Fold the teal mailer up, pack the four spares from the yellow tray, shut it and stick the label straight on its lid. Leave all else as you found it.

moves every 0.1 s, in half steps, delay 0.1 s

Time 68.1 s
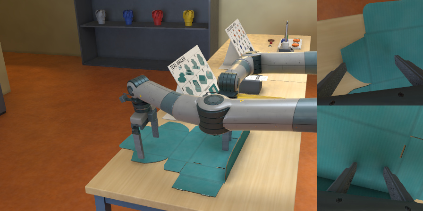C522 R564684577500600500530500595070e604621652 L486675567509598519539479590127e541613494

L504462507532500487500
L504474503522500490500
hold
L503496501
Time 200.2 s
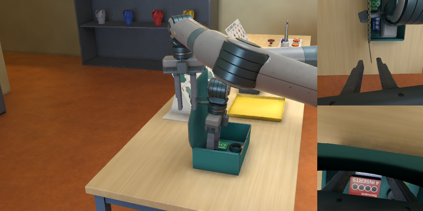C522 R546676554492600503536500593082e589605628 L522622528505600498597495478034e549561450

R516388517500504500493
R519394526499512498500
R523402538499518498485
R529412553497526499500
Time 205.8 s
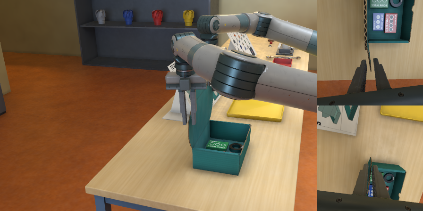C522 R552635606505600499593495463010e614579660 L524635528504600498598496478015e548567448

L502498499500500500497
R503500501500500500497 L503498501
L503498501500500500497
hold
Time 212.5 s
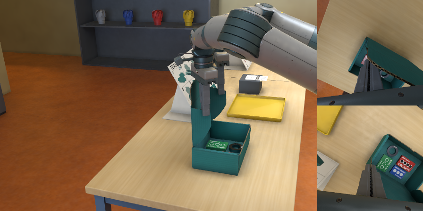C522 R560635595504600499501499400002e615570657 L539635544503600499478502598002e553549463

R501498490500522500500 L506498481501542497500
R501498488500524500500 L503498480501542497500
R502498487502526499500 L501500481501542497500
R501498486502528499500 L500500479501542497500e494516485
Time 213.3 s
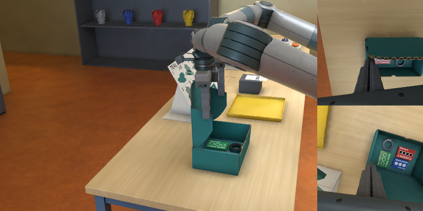C522 R560635590504600499470500405002e613568654 L539635537504600499530500595002e552554455

R495498482503540501500 L493500483499538498500
R492498481503540501500 L494502485500532500500
R490498481503542501500 L498502488500524500500
R490498481501542502500 L500502491500514500500
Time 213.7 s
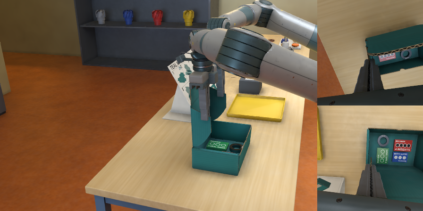C522 R558635588504600499448501415002e612566651 L537635534504600498550499587002e551557452

R488498482500542500500
R489498483502540499500
R487498484502540499500e488486477
R487498484502540499500
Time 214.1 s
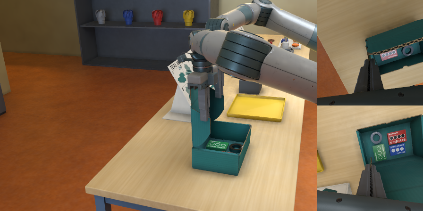C522 R556635585504600499428502430002e610564648 L537635534503600498554499584002e551557452

R486500487501540502500
R487500489503540501500
R486500491502540499500
R486498491502538499500
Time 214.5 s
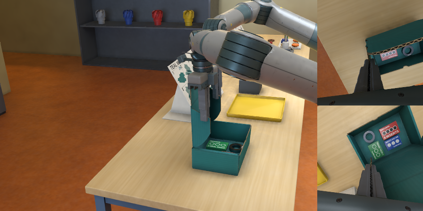C522 R554635583504600499413503450002e609561645 L537635534503600499554500584002e551557452

R486498491502534499500
R490498494503530501500
R491498496501524502500
R494498497501516502500
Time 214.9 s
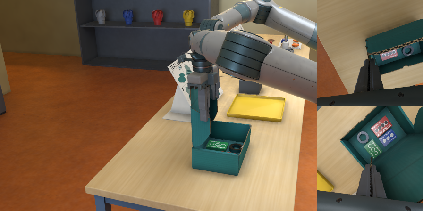C522 R551635582504600499405504469002e608560643 L537635534503600499554499584002e551557451

R496498497500508500490
R502498499500496500500
R507498501500484500500 L505500502499498498500
R513498502498474501500 L505500502499494498500
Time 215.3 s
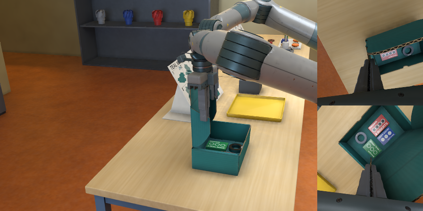C522 R551635582504600499405504470002e608561643 L537635533503600498554500584002e551557452

R517498507498466501500 L506500503499492498500
R521498509498460501500 L506498503499490498500
R522500511498458501500 L506498503499490498500e501494511
R520500512499458498500 L507498505499490498500
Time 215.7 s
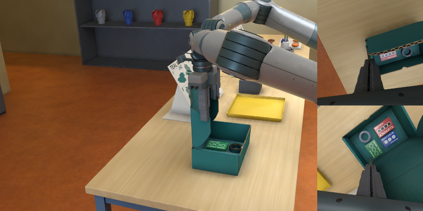C522 R553635583504600499413502452002e609562646 L537635534504600499550499587002e551556452

R518498513499458498500 L506498506499490498500
R517500516499458498500 L506498506499490498500
R517500516497456499500 L506498506500490500500
R516500517498456501500 L507498505500490500500
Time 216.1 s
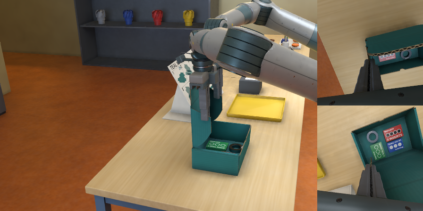C522 R556635585504600499428502431002e610564649 L538635535504600498544500590002e552555453

R516500517498458501500 L507498505498490501500
R514500517497460499500 L506498506500490500500
R511498517499462498500 L505498504500490500500
R510498515499468498500 L504498503500492500500
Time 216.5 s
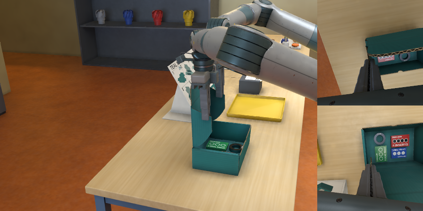C522 R558635587504600498448501414002e612566652 L538635536504600498538500592002e552555454

R508500511500474500500 L503498501
hold
R505500504500494500500 L502498499500498500500
hold
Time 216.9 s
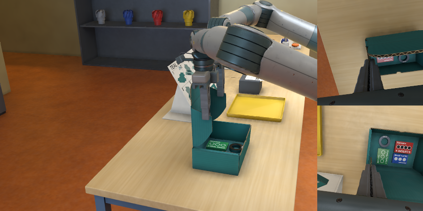C522 R559635589504600499461500408002e613567654 L539635536504600499536500593002e552554454

hold
R503500501500502500524 L502498499500500500524
hold
hold
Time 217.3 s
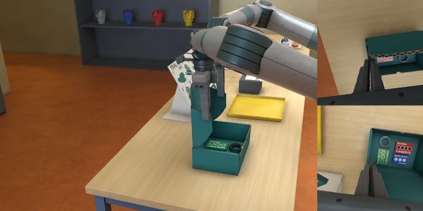C522 R559635589504600499461500408026e613568654 L538635536504600499536500593026e552555454

hold
R502496499500500500500
hold
hold
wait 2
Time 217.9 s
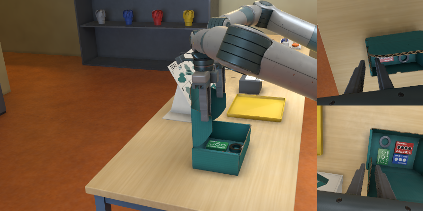C522 R559635589504600499461500408026e613568654 L538635536504600499536500593026e552555454

hold
L503498501
L504498503
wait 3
R502488499 L502490499
R502476499e502486495 L502478499
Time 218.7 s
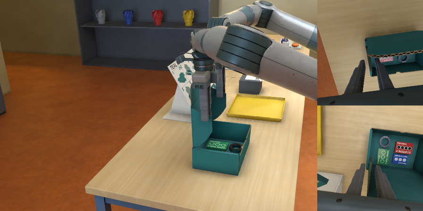C522 R559635589504600499461500408026e613567654 L539635536504600499536500593026e552554454

R504458500497502499500 L501464497
R507448501496504497500 L503456496
R508450507490508494500 L502456495500504500500
R509458513485512492505 L501460490500508500505
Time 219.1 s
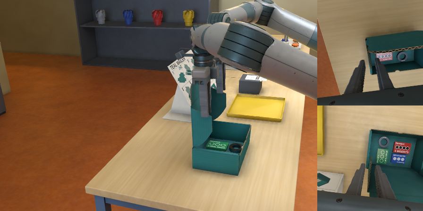C522 R559628589505600497460499408026e615564654 L539629536504600499536500593026e553552454

R510472519476518490500 L499470482503514501500
R512482526473522487500 L499478473504520503500
R513486525469526485500 L499486464505528502500e507508458
R516488525467526486500 L498492458505532502500
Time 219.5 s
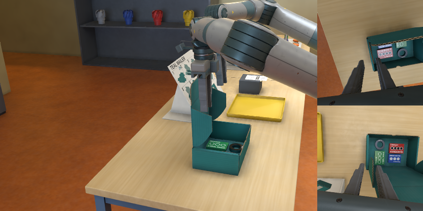C522 R561623593510598483450490414031e619567660 L538624533503600500544499590031e554552448

R517488523467528486500 L498498454507534501500
R513488520467528486503 L498500454508534502504
R507488517467526486500 L497506456508536502500
R503492514467526486500 L497510461508536502507
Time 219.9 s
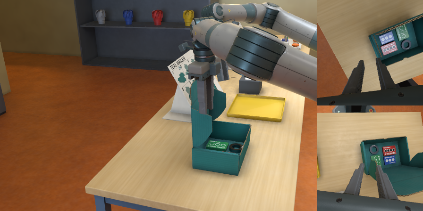C522 R563621597513591462435479427031e626574668 L537624525503600504561495579035e556556438

R498494513467526486500 L498516467508536502500
R497496511466528484503 L500518475508536502507
R493494508466528484496 L505520484508536502500
R492492507467526486500 L510522490508534502507e500526475
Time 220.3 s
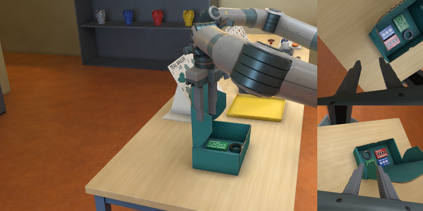C522 R562620599514581442422473443030e630581673 L537627519502600509577493563048e556562430

R492492507467526486500 L512524493511534503500
R494490506467526486500 L514526492511534503506
R495490507467528486500 L512526493511536503500
R493490508466528487500 L512528493510536501507
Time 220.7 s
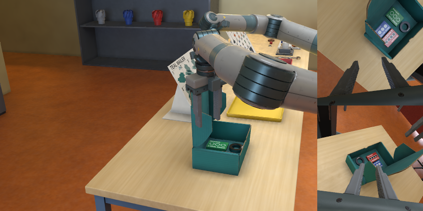C522 R561619600510567426412471462030e635588678 L539631518503599514589491545061e557567425

R491490512466526487500 L511528494510536501500
R491492512465526485500 L511530492511534503506
R488488511466526484500 L511528492511534503500e504528478
R489488508467528486500e530534518 L512528493511534503507
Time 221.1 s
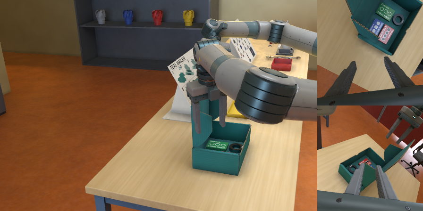C522 R559618602501549413405473483030e641596682 L540637517505598519597490524074e557573421

R487488505467528486500 L513528495511536503500
R488490502467528486500 L512528498511536503505
R486494499467526486500 L514534501511534503500
R482492496467526486500 L516538509509534504500
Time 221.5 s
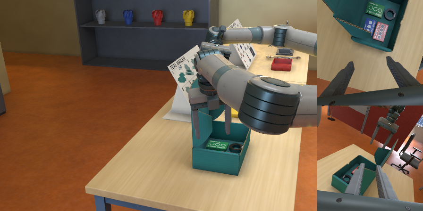C522 R556616603490532406402480504030e647601685 L542642516508597524600491502086e557577417

R481492494466526487500 L517542518510534506500
R480492493465528485500 L517546527510534506503
R481492494466528487500 L516552534513534507500
R481492494467526486500 L516556539513534507500
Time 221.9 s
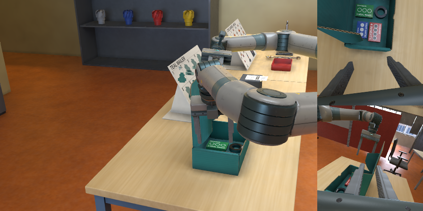C522 R553615602477514404403492522030e652608686 L544650520510596528598495481089e555582418

R485494497473522487500 L516550534510528506500
R488494499479518491500 L512538527507522505500
R495496498488510495500 L509520516
R499498498 L506508506504506503504
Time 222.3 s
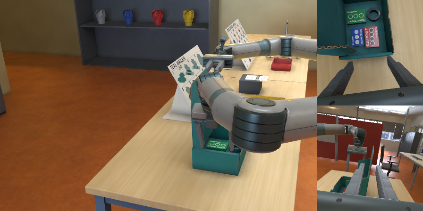C522 R550615602465501406406503535030e656613687 L547658526512594531594499465089e553587421

hold
L502498499500500500497
hold
hold
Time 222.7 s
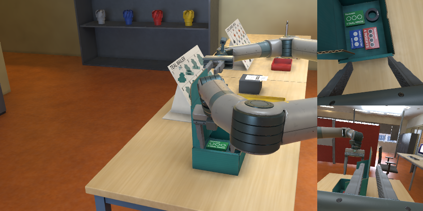C522 R549615602464500407407504536030e656613687 L547659526512594532593500464090e553587421

hold
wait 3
R503498496
hold
hold
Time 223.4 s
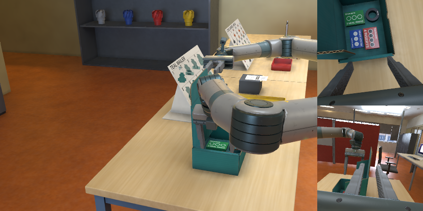C522 R549615602464500407407504536030e656613687 L547659526512594531593500464090e553587421

hold
R498498492 L501506502
R495500482500500500497 L501516502
R489500467500500500507 L502524504
R485502456 L502526504
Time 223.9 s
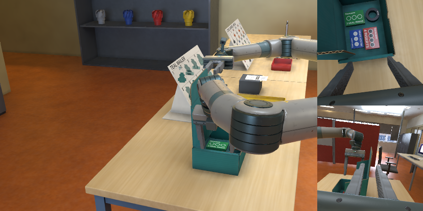C522 R549615600464500407407504536027e654613686 L547660527512594531593500464090e552588422

R484500449501500502500 L504522503
R487500450501500502497 L505518502
R490500456501500502507 L505512502
R492500468
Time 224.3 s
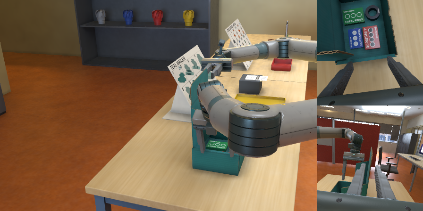C522 R546615592464500407407503536024e649614685 L547664527513594531593500464090e552590423

R494500481 L503502501
hold
R501498497
R503498501500500500476
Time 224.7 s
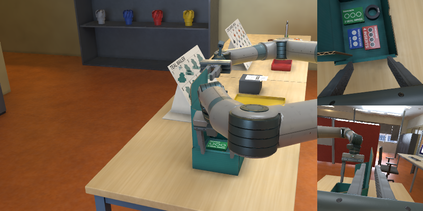C522 R545615588464501407407503536024e648615684 L547665527512594531593500464090e552590423

hold
hold
R502498499
hold
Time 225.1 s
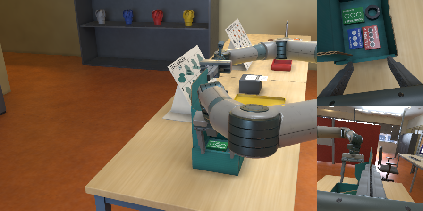C522 R545615589464501407407503536002e648615684 L547665527512594531593500464090e552590423

hold
R504498498 L504502503
R505498497499500503500 L505504504
R510498497501500506500
R515498494505500513500
R523498492508500523500
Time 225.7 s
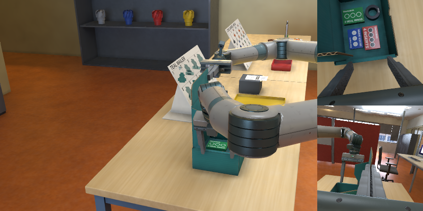C522 R545615588464501407407501536002e649615684 L547665528512594531593500464090e551590423

R531498490512500530500
R536498487513500536500
R537500485515500540500
R536502483516500542500 L504504503
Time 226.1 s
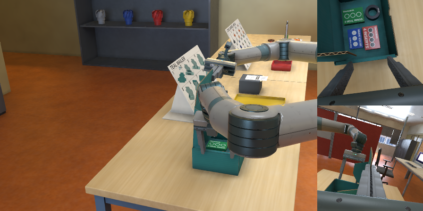C522 R549615587464501407408485536002e652617685 L548665528512594531593500464090e551590423

R536504483516498542500
R534506484516498542500
R535508485516498542500
R534508484516498542500
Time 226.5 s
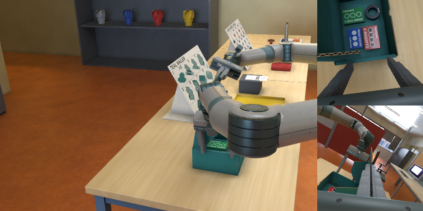C522 R556617584463501407416457533002e657621686 L548665528512594531593500464090e551590423

R534510484516498542500
R533512485517498543500
R531514486515498544500
R529514487515498544500
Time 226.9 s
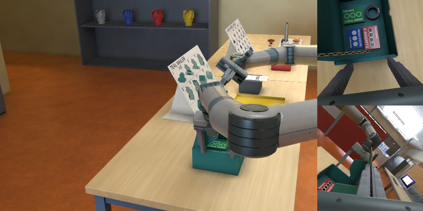C522 R562619582463501407429435527002e661625686 L548665528512594531593500464090e551590423

R528514485516498542500
R526516486516498542500
R526518486517498543500
R525522487517498543500
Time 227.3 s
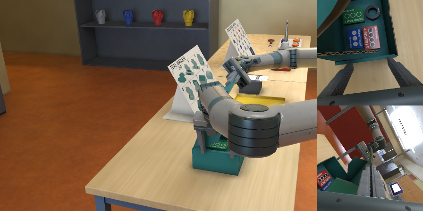C522 R566622580463501407447418521002e665629686 L548665528512594531593500464090e551590423

R524524485517498543500
R524524485516498542500
R525526487516498542500
R523526488516498542500
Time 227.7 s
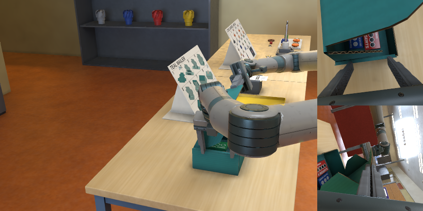C522 R571625579463500407469406512002e668634685 L548665528512594531593500464090e551590423

R521528489516498539500
R519526490516498539500
R519526490515498537500
R514522492513498532500
